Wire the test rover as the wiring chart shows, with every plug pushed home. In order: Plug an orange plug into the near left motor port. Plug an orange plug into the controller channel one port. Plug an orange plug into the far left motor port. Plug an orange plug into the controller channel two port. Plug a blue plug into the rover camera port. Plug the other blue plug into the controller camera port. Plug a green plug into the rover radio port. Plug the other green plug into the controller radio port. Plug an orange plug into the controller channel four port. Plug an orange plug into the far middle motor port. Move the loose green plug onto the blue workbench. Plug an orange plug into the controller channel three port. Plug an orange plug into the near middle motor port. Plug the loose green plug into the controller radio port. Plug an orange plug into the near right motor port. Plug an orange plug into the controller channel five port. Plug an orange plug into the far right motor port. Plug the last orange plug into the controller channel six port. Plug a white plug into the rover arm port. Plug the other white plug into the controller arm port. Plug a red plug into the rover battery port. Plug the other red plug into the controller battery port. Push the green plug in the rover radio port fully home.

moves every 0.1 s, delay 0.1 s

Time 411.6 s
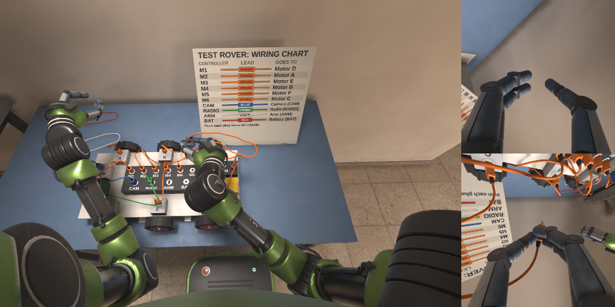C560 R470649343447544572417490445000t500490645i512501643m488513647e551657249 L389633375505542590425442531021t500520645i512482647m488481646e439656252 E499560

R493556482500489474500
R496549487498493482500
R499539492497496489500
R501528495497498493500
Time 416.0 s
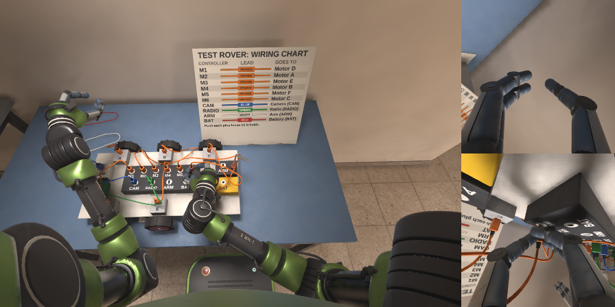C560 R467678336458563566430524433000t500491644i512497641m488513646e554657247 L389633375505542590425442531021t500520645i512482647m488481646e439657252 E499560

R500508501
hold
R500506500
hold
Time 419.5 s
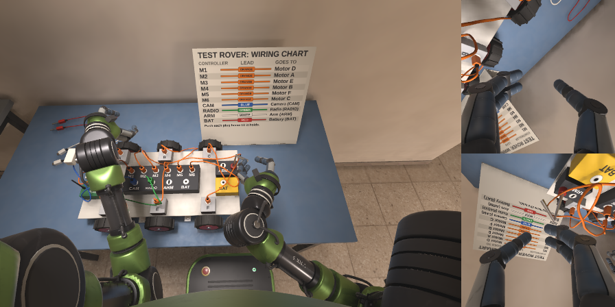C560 R522648328493552585408530475021t500481645i512518646m488518647e578652230 L411648364503572570435448556050t500534645i512467647m488467646e444657243 E499560

R583481510510528500500
R582483509510529500500
R582484508510529500500
R581485507510529500500
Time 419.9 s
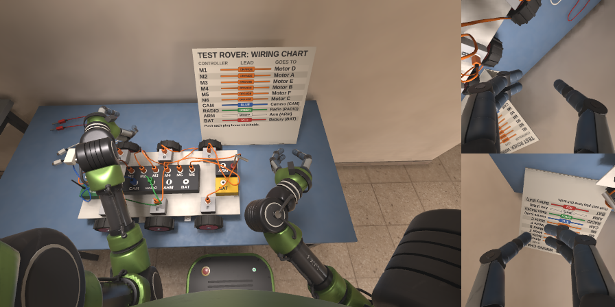C560 R549642331519543588405530507021t500481645i512518646m488518647e575651221 L411648364503572570435448556050t500534645i512467647m488467646e444657243 E499560

R581484505510529500500
R580483504510529500500
R580482503509528501500
R581481503509528501500
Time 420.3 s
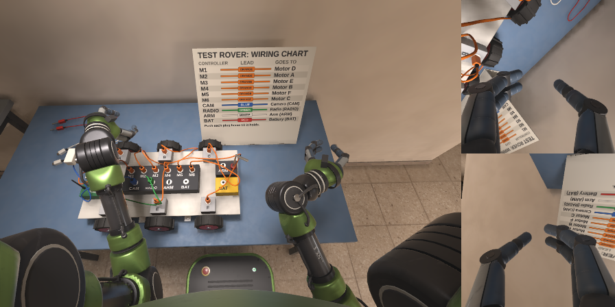C560 R575637333546534582412527538021t500481645i512518646m488518647e564653220 L411648364503572570435448556050t500534645i512467647m488467646e444657243 E499560

R582481502509526500500
R583480499509526500500
R583481496508524500500
R583481493508523500500
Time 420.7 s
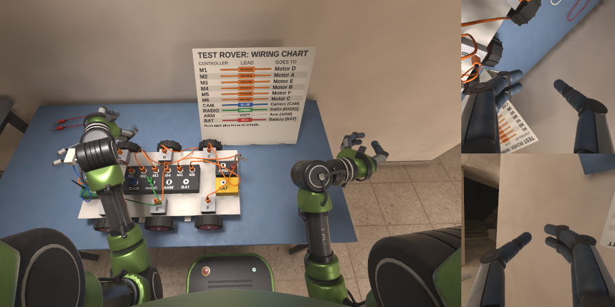C560 R598632334565528571424522561021t500481645i512518646m488518647e556655226 L411648364503572570435448556050t500534645i512467647m488467646e444657243 E499560

R583481490507521500500
R583480488507519500500
R583479486506518500500
R583478485505516500500
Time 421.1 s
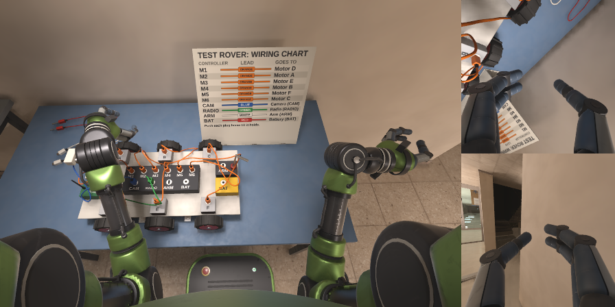C560 R625626331579523556440516578021t500481645i512518646m488518647e553657240 L411648364503572570435448556050t500534645i512467647m488467646e444657243 E499560

R581478483505515500500
R580479482504513501500
R579479480504512501500
R579478480503511500500
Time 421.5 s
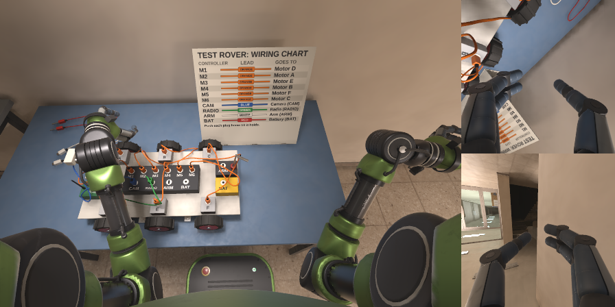C560 R650619326588521544454511588021t500481645i512518646m488518647e558656254 L411648364503572570435448556050t500534645i512467647m488467646e444657243 E499560

R578479479503510500500
R574479479503508500500
R565482480502506500500
R554484483502505500500
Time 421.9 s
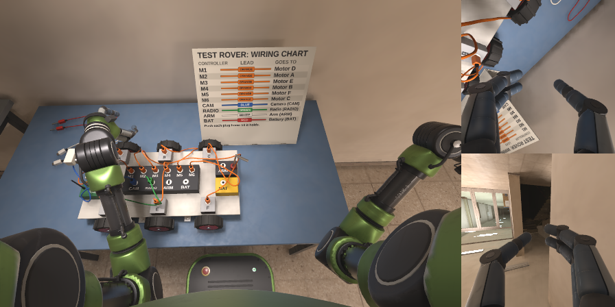C560 R678612319592520534464507593021t500481645i512518646m488518647e574652267 L411648364503572570435448556050t500534645i512467647m488467646e444657243 E499560

R535489488
R519493493
hold
hold
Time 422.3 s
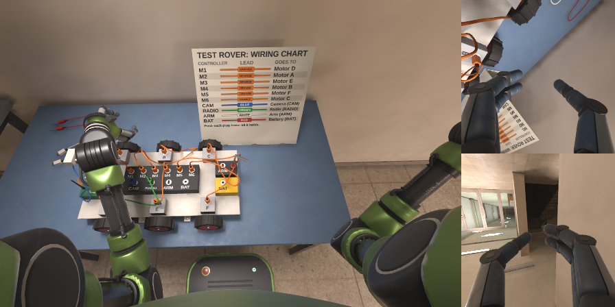C560 R689609316593519531467506594021t500481645i512518646m488518647e580650269 L411647364503572570435448556050t500534645i512467647m488467646e444657243 E499560

R499499498
hold
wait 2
R498499498 L499500499
L498500499
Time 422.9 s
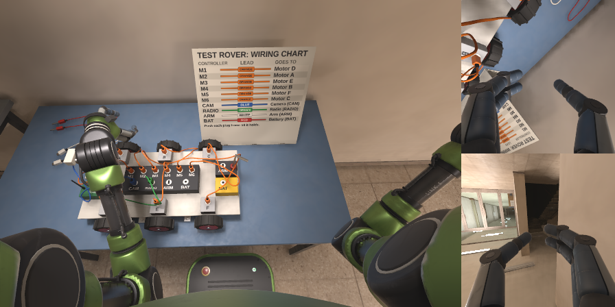C560 R689609315593519531467506594021t500481645i512518646m488518647e580650269 L411648364503572570435448556050t500534645i512467647m488467646e444657243 E499560

hold
hold
hold
hold
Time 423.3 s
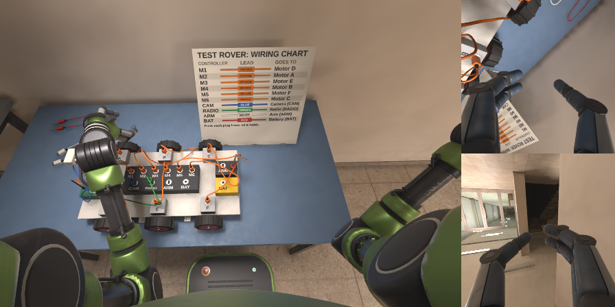C560 R689609315593519531467506594021t500481645i512518646m488518647e580650269 L410648364503572570435448556050t500534645i512467647m488467646e444657243 E499560

B500502500
B501507500
B503514500
B505522500
L496501500 B506530500
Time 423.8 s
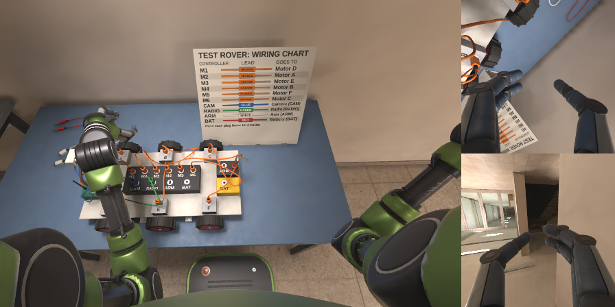C560 R689609315593520531467506594021t500481645i512518646m488518647e577650270 L410647364503572570435448556050t500534645i512467647m488467646e441657243 E498560

B508538500
R497498499 B509545500
B510551501
B511556501
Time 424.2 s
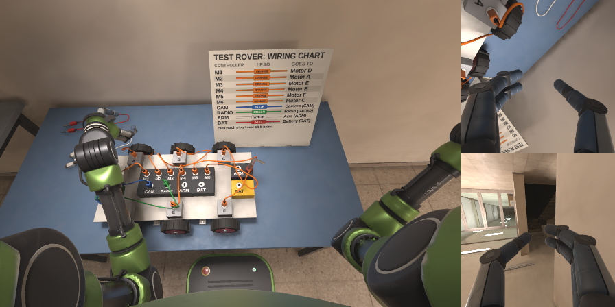C560 R689609315593519531467506594021t500481645i512518646m488518647e576650269 L410648364503572570435448556050t500534645i512467647m488467646e440657243 E499560

B513561500
B513565500
B514569500
B514572501
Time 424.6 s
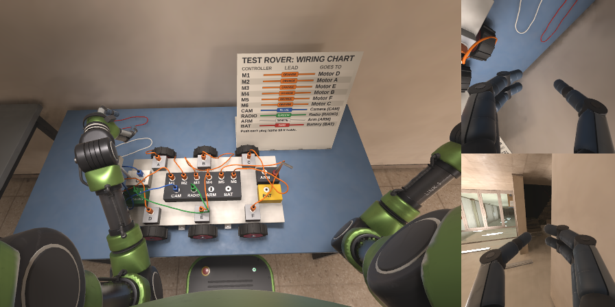C560 R689609315593519531467506594021t500481645i512518646m488518647e579650269 L410648364503572570435448556050t500534645i512467647m488467646e443657243 E499560

B515574500
B515575501
B516575500
B515574501
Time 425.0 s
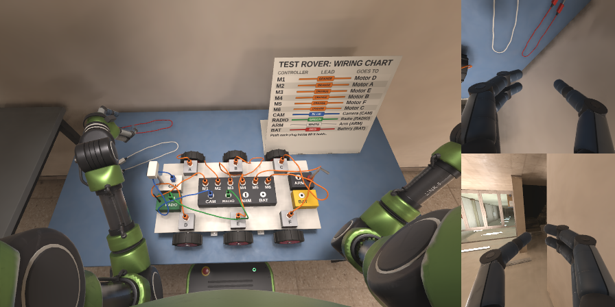C560 R689609315593519531467506594021t500481645i512518646m488518647e576650270 L411648364503572570435448556050t500534645i512467647m488467646e440657244 E499560

B515572500
B514570501
B513567500
B512563500
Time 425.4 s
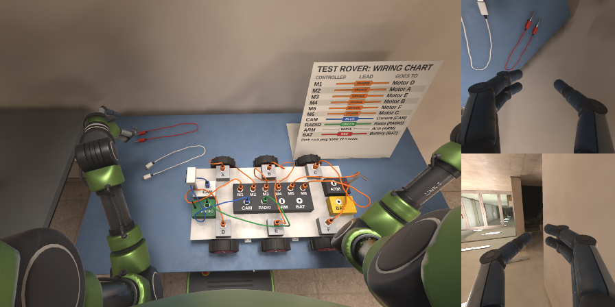C560 R689608315593519531467506594021t500481645i512518646m488518647e577650269 L411648364503572570435448556050t500534645i512467647m488467646e441657243 E499560

B512558500
B511553501
B509547501
B508540500
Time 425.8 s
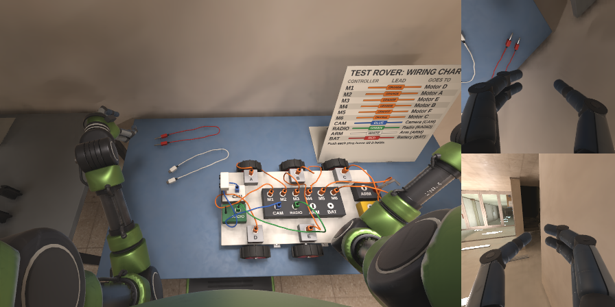C560 R689608315593519531468506594021t500481645i512518646m488518647e581650269 L411648364503572570435449556050t500534645i512467647m488467646e445657243 E499560

B507532500
B505525500
B503517500
B502510500
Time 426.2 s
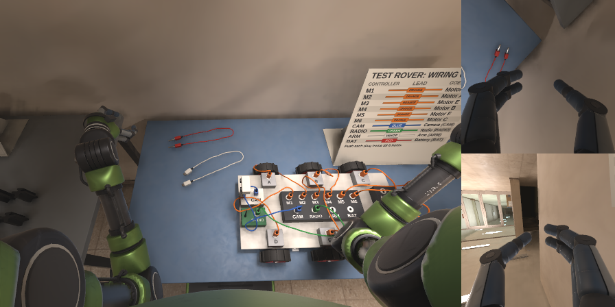C560 R689608315593519531468506594021t500481645i512518646m488518647e580650269 L411648364503572570435449556050t500534645i512467647m488467646e444657243 E499560

hold
hold
hold
hold
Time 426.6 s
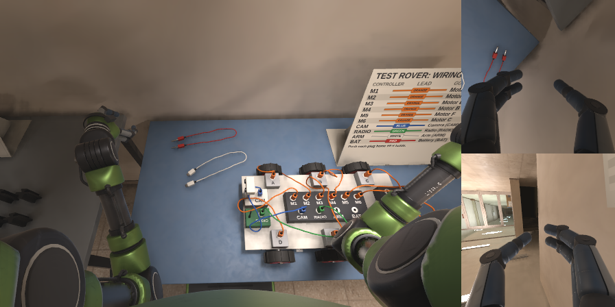C560 R689609315593519531467506594021t500481645i512518646m488518647e580650269 L411648364503572570435448556050t500534645i512467647m488467646e444657243 E499560

hold
hold
L508507503497502500500
L519515507493505501500
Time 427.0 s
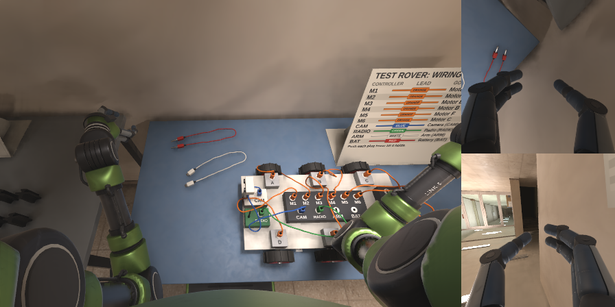C560 R689609315593519531467506594021t500481645i512518646m488518647e580650269 L411648364503572570435448556050t500534645i512467647m488467646e444657243 E499560

L537527511487508504500
L549535511480510507500
L557541505473510511500
L558542498468510515500
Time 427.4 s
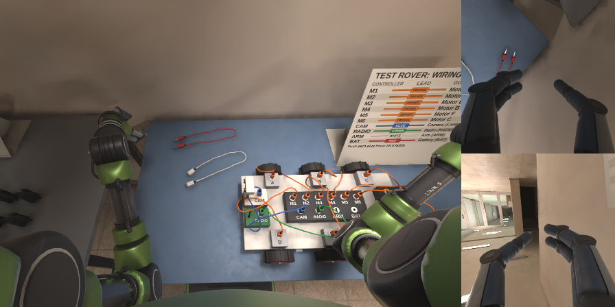C560 R689609315593519531467506594021t500481645i512518646m488518647e580650269 L422657367505582557443455568050t500534645i512467647m488467646e443657248 E499560

L555539490465507518500
L550534486464505520500
L546530482464503521500
L544528480464501522500
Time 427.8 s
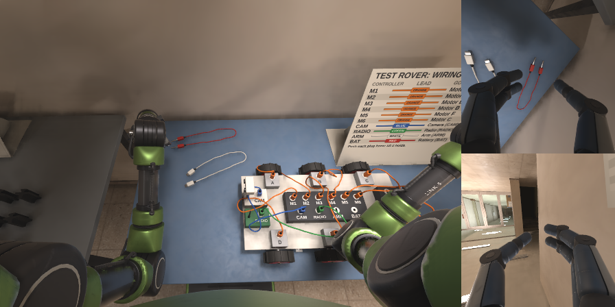C560 R689609315593519531467506594021t500481645i512518646m488518647e580650269 L438669365492596528455472585050t500534645i512467647m488467646e444656256 E499560

L542528478464500523500
L540528477465500523500
L536530479466500522500
L531532481467500521500
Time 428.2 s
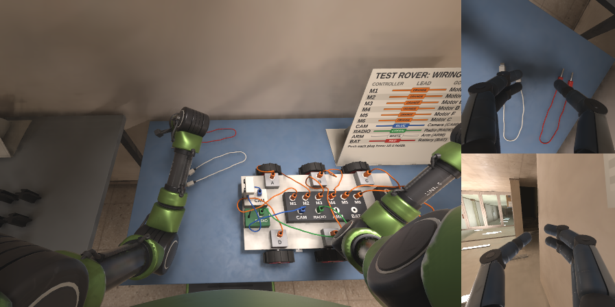C560 R689609315593519531467506594021t500481645i512518646m488518647e580650269 L451678357467594489460496591050t500534645i512467647m488467646e451653269 E499560

L523534485470501519500
L516535489473501516500
L509529493479501511500
L504522497484501507500
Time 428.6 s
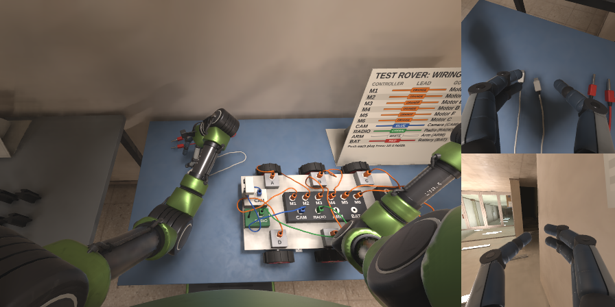C560 R689609315593519531467506594021t500481645i512518646m488518647e579650269 L459689352447575460458519589050t500534645i512467647m488467646e460648280 E499560

L501512499491501504500
L500507499
hold
hold
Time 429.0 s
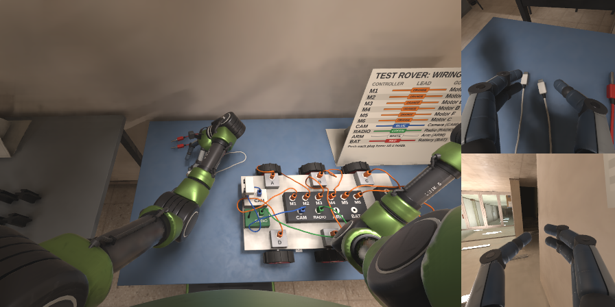C560 R689609315593519531467506594021t500481645i512518646m488518647e579650268 L460694351442564450457528586050t500534645i512467647m488467646e463645285 E499560

hold
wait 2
L499506499500499500500t500492500i500509500m500508500
L499513498t500488500i500512500m500512500
L499521498t500495500i500504500m500504500
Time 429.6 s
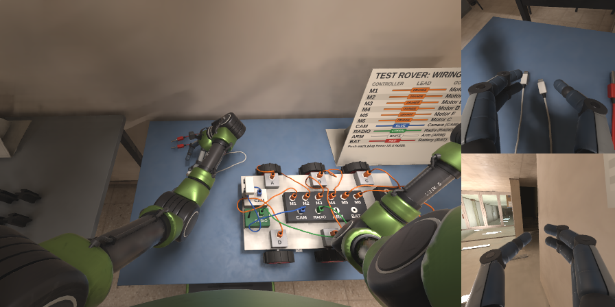C560 R689609315593519531467506594021t500481645i512518646m488518647e579650269 L460695351442564450457528586048t500533645i512468647m488468646e463645286 E499560

L499525499500499499500t500493498i500506498m500506499
L498525499t500497500i500503500m500503500
L498523500t500492498i500507498m500506499
L498518499t500484494i500513496m500513496
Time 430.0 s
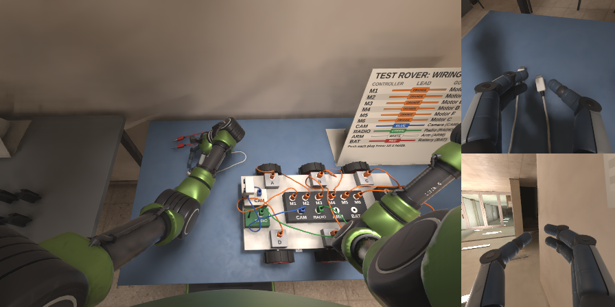C560 R689609315593519531467506594021t500481645i512518646m488518647e579650269 L460703351443564449456529585028t500523645i512478646m488477646e464643288 E499560

L499513498500500500500t500500501i500500501m500501501
L499508498t500497500i500503500m500504500
Lt500508504i500494503m500495503
Lt500505502m500497501
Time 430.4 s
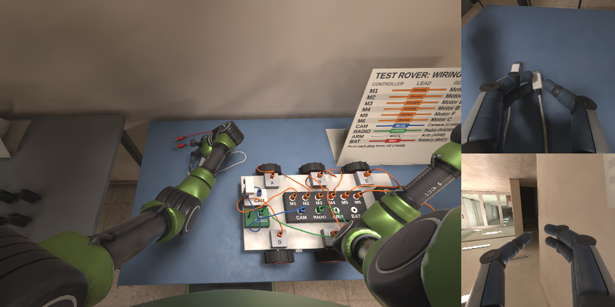C560 R689609315593519531467506594021t500481645i512518646m488518647e579650269 L460708350443564449456529585017t500517644i512483646m488483646e464643289 E499560

L499500499i500496501
Lt500498501i500504500m500504500
Lt500497501
Lt500496501i500505500m500505500
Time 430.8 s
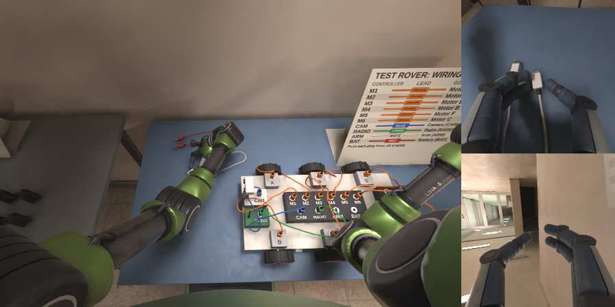C560 R689609315593519531467506594021t500481645i512518646m488518647e579650269 L460708351443564449456529585020t500518645i512481647m488482647e464643289 E499560

Lt500496500i500505500m500505500
Lt500495500i500505500m500505500
Lt500499500i500505500m500501500
Li500505500
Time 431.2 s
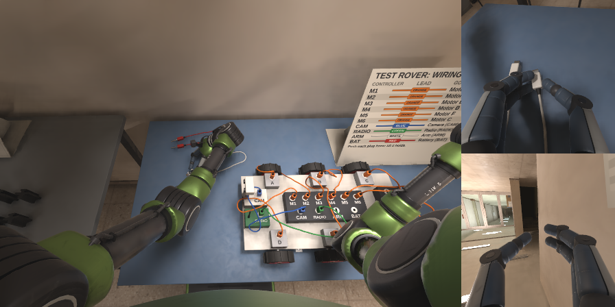C560 R689609315593519531467506594021t500481645i512518646m488518647e579650268 L460708350443564449456529585011t500514646i512486647m488485647e464643289 E499560

L499500499t500501500i500505500
Li500505500
Li500505500
Lt500490496i500507497m500509497
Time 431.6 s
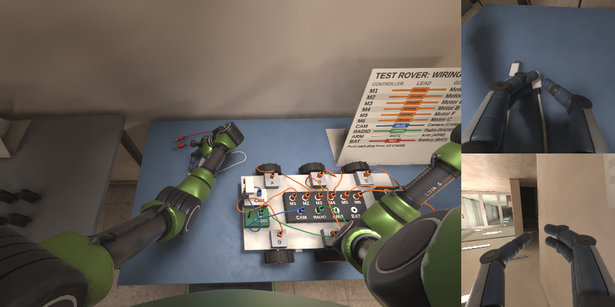C560 R689609315593519531467506594021t500481645i512518646m488518647e579650269 L460708350443564449456529585009t500514646i512493647m488484647e464643289 E499560

Lt500480490i500513493m500517493
L499498499t500474485i500517489m500523489
L499495499t500481490i500509494m500520491
L499491499t500487494i500504498m500520492
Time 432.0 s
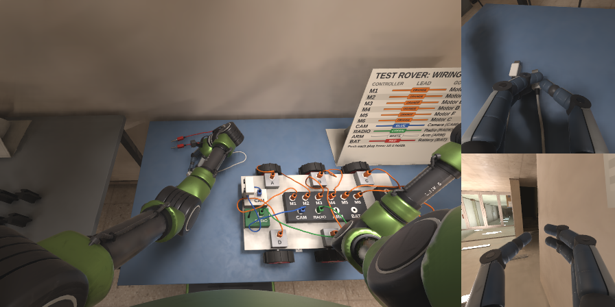C560 R689609315593519531467506594021t500481645i512518646m488518647e579650269 L460708350443564449456529585000t500509643i512502642m488484647e464643289 E499560

L499485500t500493498i500499501m500517494
L499480500t500494499i500499501m500516494
L498478500
L498478499t500492497
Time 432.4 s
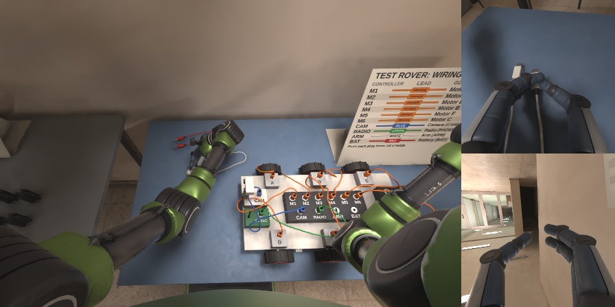C560 R689609315593519531467506594021t500481645i512518646m488518647e579650269 L460704351443564449456529585001t500510644i512501643m488484647e464643288 E499560

L499484499
hold
hold
L499499499
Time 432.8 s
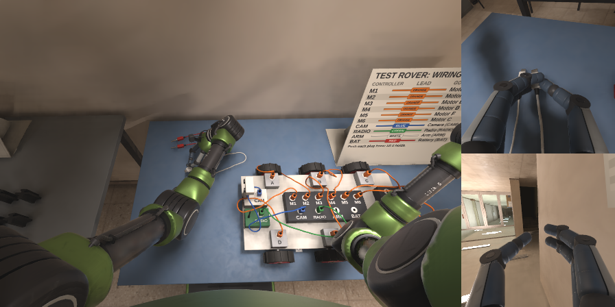C560 R689609315593519531467506594021t500481645i512518646m488518647e579650269 L460699351443564449456529585001t500510644i512501643m488484647e463644287 E499560

hold
hold
R498489500 L499491496512493500500
R496479504500499500500 L500481493523486499500
R491467515501496499500 L500473491534479498500
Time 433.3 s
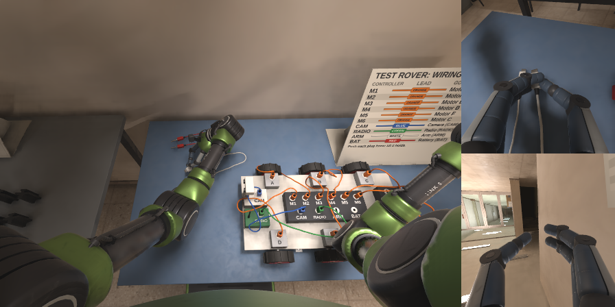C560 R689606315593519531467506594021t500481645i512518646m488518647e580650269 L460697350446569452452521585001t500510644i512501643m488484647e462646284 E499560

R485463528502492498500 L500471490538475496500t500491496i500501499m500517493
R479464543504489497500 L500470491541473494500t500489495i500503498m500519492
R474470555504486497500 L501470492542472492500t500486493i500505497m500521491
R472476563504484497500 L502470493543472490500t500484492i500507497m500523490
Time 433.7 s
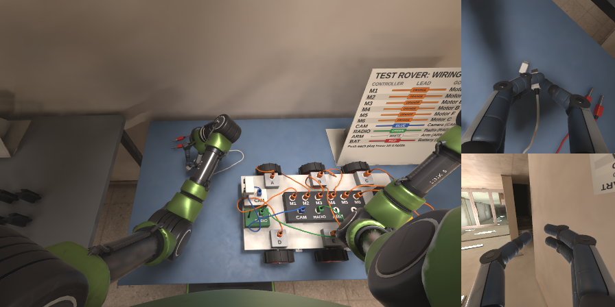C560 R683596328590516541458504591021t500481645i512518646m488518647e583647276 L461688348462589475429490570000t500510644i512501642m488484647e457651273 E499560

R470479565504484496500 L502470493542472487500t500482491i500508496m500525488
R469481566504485497500 L502470493542472485500t500480489i500509495m500527487
R468482566504487497500 L502469494542473483500
R468483563503490498500 L503469494541473481500t500482491i500507496m500526488
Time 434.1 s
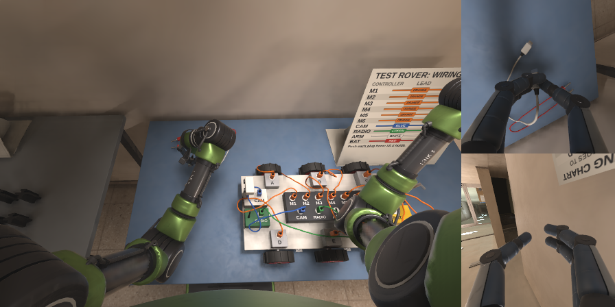C560 R675590347583512554445503584021t500481645i512518646m488518647e582645282 L462680347477597506412477541000t500509643i512503641m488484647e454654264 E499560

R470484558502492498500 L504468495540474478500i500507496m500527487
R474486549 L504467495539474475500t500483492m500526488
R479488538501496499500 L503465496538475473500t500489495i500502499m500522490
R486491523 L503464496536474472500t500495498i500498501m500517493
